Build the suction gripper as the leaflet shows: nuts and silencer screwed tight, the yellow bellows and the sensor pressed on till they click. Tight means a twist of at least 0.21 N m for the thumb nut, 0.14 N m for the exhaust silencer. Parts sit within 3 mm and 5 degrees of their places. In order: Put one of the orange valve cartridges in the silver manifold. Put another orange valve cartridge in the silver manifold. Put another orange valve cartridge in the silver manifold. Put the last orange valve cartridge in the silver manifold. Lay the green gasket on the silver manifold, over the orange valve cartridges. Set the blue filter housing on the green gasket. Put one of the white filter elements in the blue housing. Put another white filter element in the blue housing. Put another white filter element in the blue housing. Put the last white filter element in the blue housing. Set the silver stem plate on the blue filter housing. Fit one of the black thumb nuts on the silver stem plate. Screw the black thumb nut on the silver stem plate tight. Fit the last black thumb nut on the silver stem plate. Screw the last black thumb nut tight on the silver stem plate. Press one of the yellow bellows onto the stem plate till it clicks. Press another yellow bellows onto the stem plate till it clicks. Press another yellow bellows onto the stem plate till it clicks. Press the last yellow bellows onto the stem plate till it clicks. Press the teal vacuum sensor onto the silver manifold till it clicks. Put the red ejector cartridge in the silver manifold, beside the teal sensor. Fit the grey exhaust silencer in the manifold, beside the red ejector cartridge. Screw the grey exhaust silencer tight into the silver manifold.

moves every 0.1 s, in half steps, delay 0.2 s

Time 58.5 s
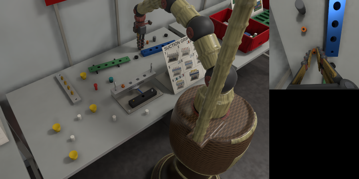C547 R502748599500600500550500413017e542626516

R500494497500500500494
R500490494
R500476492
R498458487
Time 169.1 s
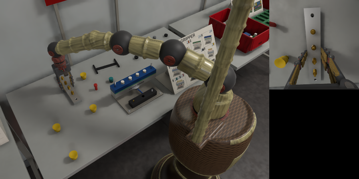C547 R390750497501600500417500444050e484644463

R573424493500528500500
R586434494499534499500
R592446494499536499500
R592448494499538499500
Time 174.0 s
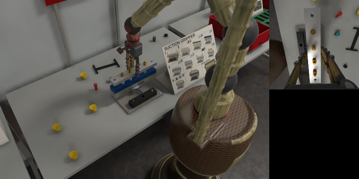C547 R493712490500600500441500581050e554570446

R503504500
R503502500
R503502500
R503504500
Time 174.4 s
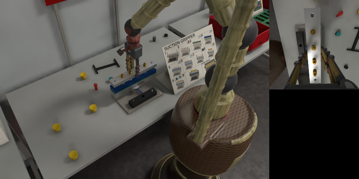C547 R493715490500600500441500581050e553571447

R503504500
R503504500
R503502500
R503504500
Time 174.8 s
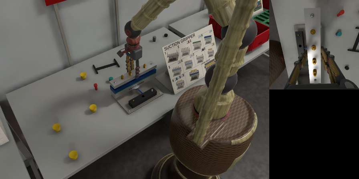C547 R493717490500600500441500581050e552572448

R503504500
R503504500
R503502500
R503500500
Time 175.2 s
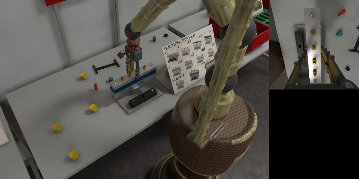C547 R493719490500600500441500581050e551572449

hold
R503496500
hold
hold
R503492500
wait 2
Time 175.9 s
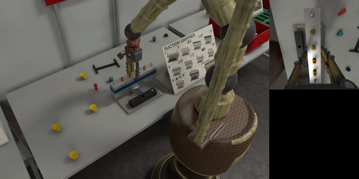C547 R493720490500600500441500581050e550573450

hold
R503498500500500500512
hold
hold
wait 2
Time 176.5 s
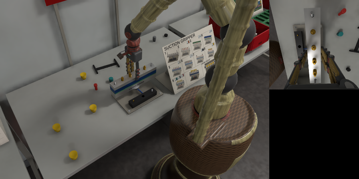C547 R493720490500600500441500581050e550573450

hold
R504496498
R506492500
R504482501
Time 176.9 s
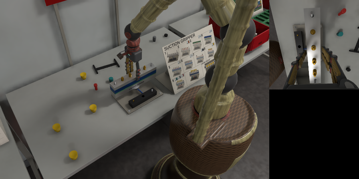C547 R493720490500600500441500581062e550573450

R503468500
R503458500
R504458498
R503468500
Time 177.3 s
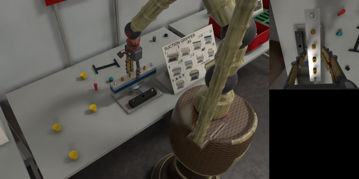C547 R493716490500600500441500581062e553571448

R503482500
R501492501
hold
hold
